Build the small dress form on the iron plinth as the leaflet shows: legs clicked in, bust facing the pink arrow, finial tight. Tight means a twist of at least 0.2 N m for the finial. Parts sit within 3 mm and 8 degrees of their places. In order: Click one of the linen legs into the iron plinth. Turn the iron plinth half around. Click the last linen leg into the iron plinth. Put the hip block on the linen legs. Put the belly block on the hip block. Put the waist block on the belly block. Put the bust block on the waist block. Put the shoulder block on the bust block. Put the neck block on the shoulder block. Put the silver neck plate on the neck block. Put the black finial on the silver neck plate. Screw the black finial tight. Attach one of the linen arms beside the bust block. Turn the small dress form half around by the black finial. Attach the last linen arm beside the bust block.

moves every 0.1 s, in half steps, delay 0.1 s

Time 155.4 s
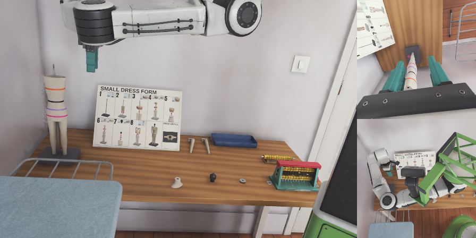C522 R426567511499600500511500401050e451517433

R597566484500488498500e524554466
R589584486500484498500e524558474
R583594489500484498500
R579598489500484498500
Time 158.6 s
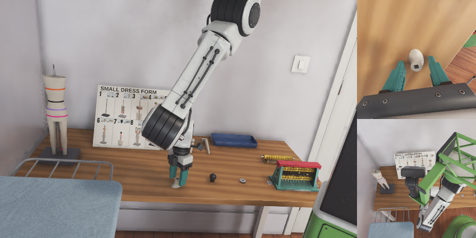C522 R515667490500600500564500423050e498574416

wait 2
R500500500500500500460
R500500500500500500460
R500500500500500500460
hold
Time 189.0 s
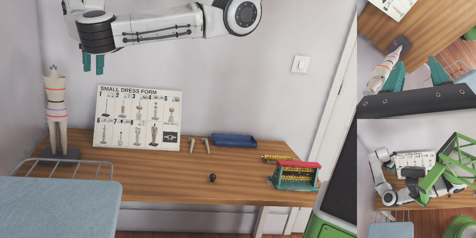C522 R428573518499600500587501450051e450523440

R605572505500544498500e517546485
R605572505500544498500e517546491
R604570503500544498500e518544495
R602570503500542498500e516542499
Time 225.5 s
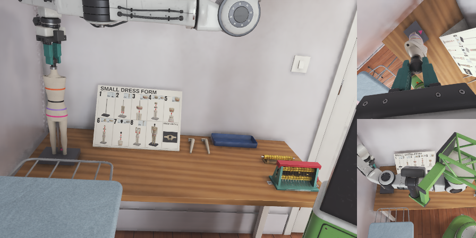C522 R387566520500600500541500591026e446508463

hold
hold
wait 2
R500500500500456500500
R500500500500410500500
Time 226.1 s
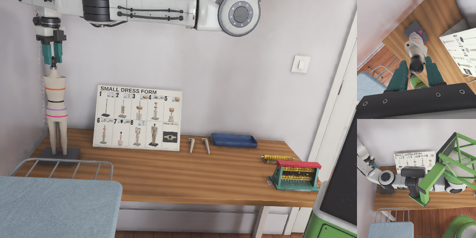C522 R386566520500600500541500591038e446508463

R502500500500394500500
R502498500500394500500e500498498
R500498500500392500500
R500498500500392500500
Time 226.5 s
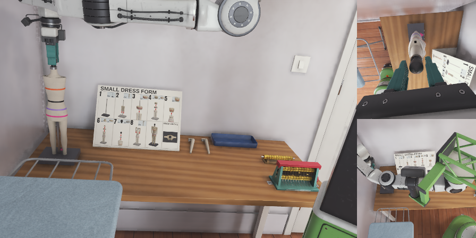C522 R387566520500600500481500598038e446508462

R502500500500392500500
R500500498500392500500e500498498
R500500500500392500500
R500498500500394500500
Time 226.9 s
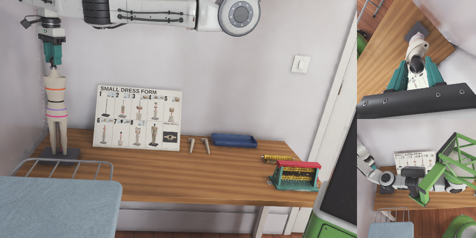C522 R387566520500600500416500554038e446509462

R502500500500394500500
R500498500500392500500e502498498
R500498500500392500500
R500498500500392500500
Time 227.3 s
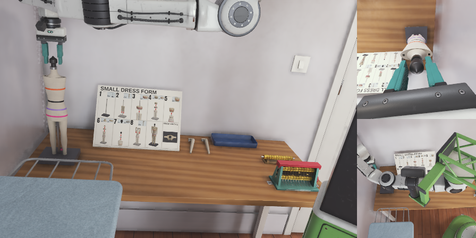C522 R386566520500600500405500469038e446509462

R502500500502392498500e500502500
R500500500500394500500
R500500500500394500500
R502500500500392500500e500500498
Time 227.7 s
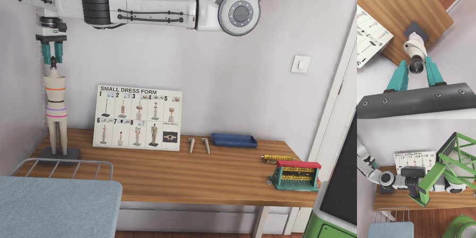C522 R386566520500600500456500410038e446509463

R502498498500392500500
R500498500500394500500
R500500500500394500500
R500500500500392500500e502500498
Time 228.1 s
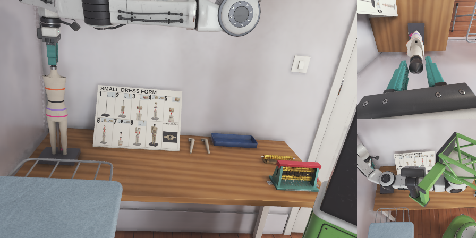C522 R386566520500600500533500406038e446510463

R502500500500392500500
R500498500500392500500
R500498500502392500500
R500500500502400500500e500502498
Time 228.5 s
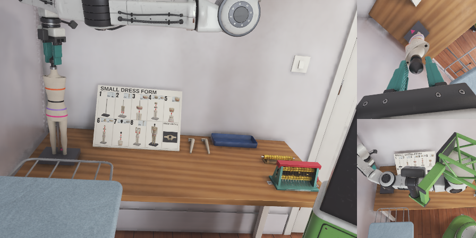C522 R386566520500600500591500458038e446510463

R500500500500438500500
R500498500500478500500
R502498500500496500500
R502500500500500500462
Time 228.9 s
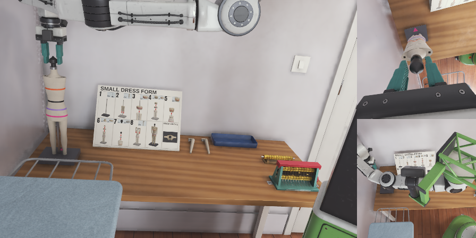C522 R386566520500600500600500504038e446511463

hold
hold
R500500500
hold
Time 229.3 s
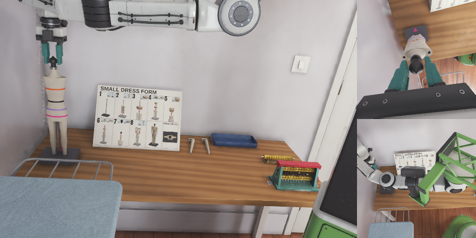C522 R387566520500600500600500505036e446511463

hold
hold
hold
R500500500500542500500
R500500500500584500500
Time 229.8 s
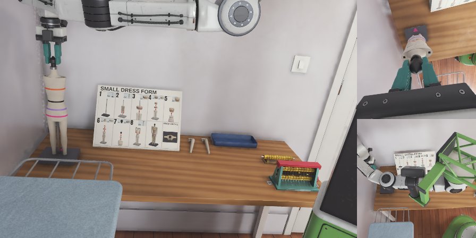C522 R386566520500600500600500505026e446511463

R500500500500600500500e500496500
R500500500500602500500
R500500500500602500500
R502500500500602500500e500494498
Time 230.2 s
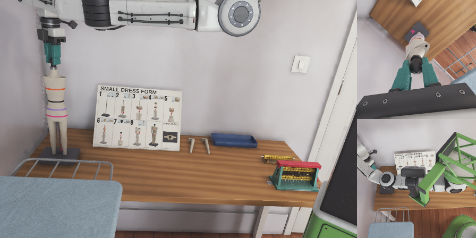C522 R386566520500600500581500441026e446510463

R502500500500602500500
R500500500500602500500
R500500500500602500500
R500500500500602500500
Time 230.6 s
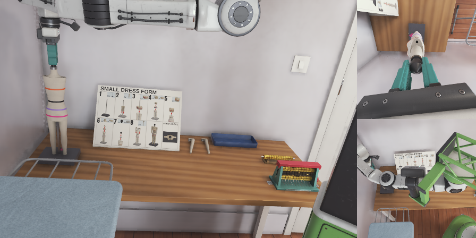C522 R386567520500600500519500402026e446510463

R502500500500602500500e500496498
R502500500500602500500
R502500500500602500500
R500500500500602500500
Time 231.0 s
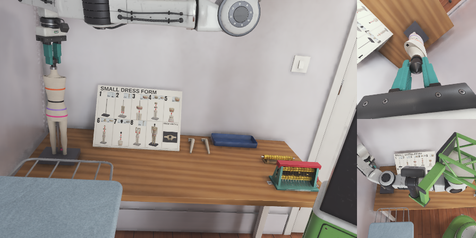C522 R386567520500600500446500416026e446509463

R500500500500602500500e502492496
R500498500502604500500
R500498500502604500500
R500498500500602500500
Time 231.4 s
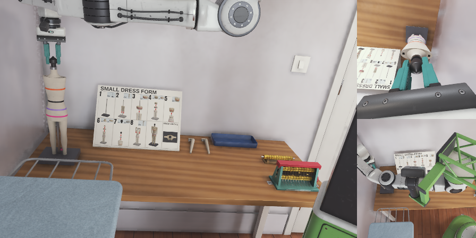C522 R386567520500600500403500476026e446509463

R502498500500602500500
R502498500500596500500e500496498
R500498500500562500500
hold
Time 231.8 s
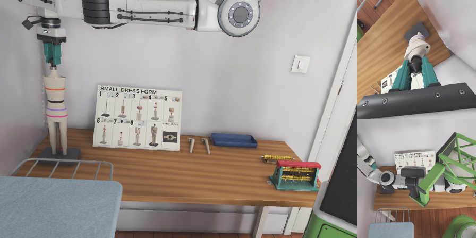C522 R386567520500600500412500547026e446509463

hold
hold
R500498500500502500514
R500498500500502500512
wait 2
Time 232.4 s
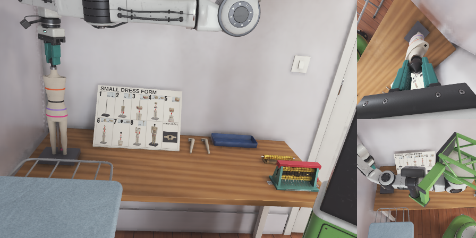C522 R386567520500600500417500556026e446509463

hold
hold
R502500500
hold
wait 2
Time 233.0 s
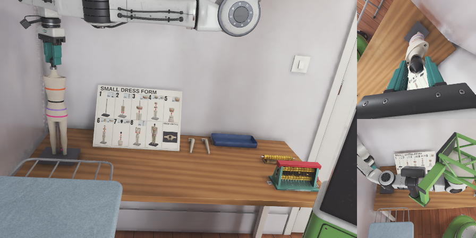C522 R386567520500600500417500556038e446509463

R500500500500500500462
hold
hold
hold
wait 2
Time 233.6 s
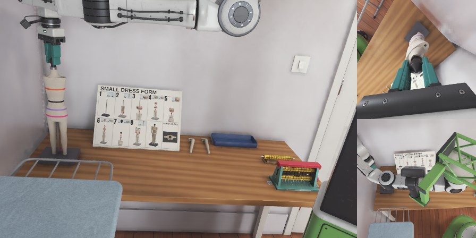C522 R386567520500600500417500556026e446509463

hold
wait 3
R500500500500534500500
R500500500500570500500
R500500500500586500500
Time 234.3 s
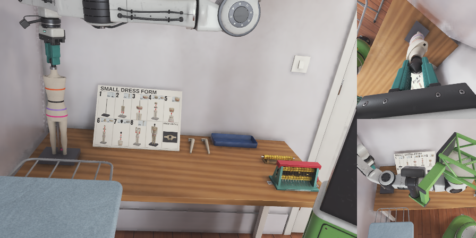C522 R386567520500600500427500569026e446509463

R500500500500588500500e502492496
R500500500500588500500
R500500500500582500500
R500500500500552500500
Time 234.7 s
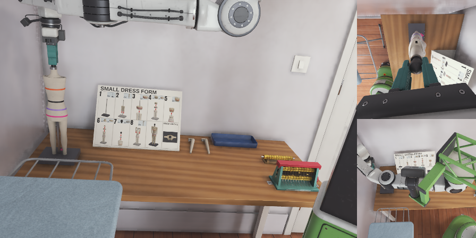C522 R386567520500600500482500598026e446508463

R500500500500520500500
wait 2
R500500500500502500515
R500500500500502500512
hold
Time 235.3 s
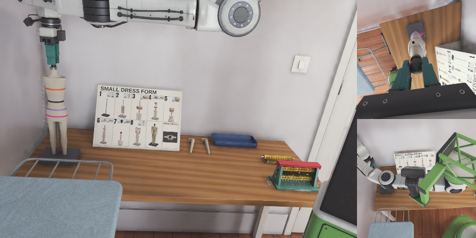C522 R386567520500600500497500600026e446508463

hold
hold
hold
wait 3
Re502510498
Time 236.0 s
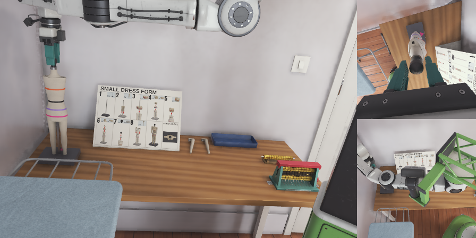C522 R386567520500600500498500600038e446508463

Re502520500
Re502524502
Re502522504
R502492500500500500508
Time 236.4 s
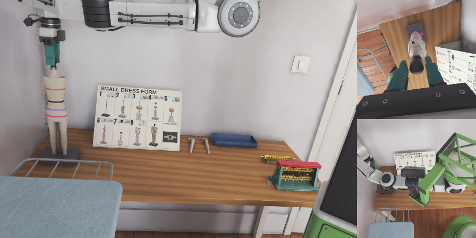C522 R386567520500600500498500600038e446511463

R502482500
R504466498500500502500
R510450499500500506500
R526446502501500514500
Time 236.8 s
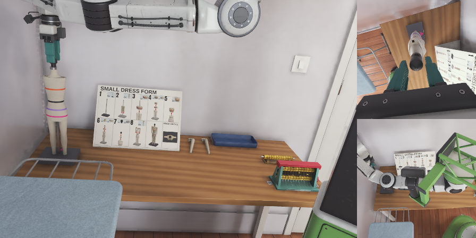C522 R387564520500600500498500600038e446512463

R548458505499500522500
R562470504498500528500
R574478505498500534500
R585480507500500536500
